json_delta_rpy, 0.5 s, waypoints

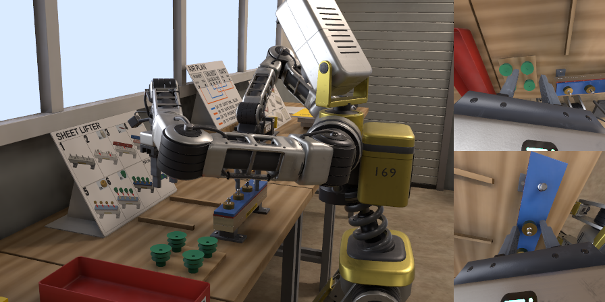R 290 -117 99, 0 0 -100, -93 -37 0, 43. L 429 149 180, 0 0 -100, -41 -91 0, 43. Base. Camera -4 1193 526, 25 -94 -24, -96 -27 2

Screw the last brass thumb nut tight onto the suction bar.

{"right": {"position": {"x": 15.1, "y": -13.8, "z": 17.0}, "rotation": {"roll": -1.8, "pitch": -0.6, "yaw": 2.3}, "grip": 0.47}, "left": {"position": {"x": -0.2, "y": 0.0, "z": 0.0}}}
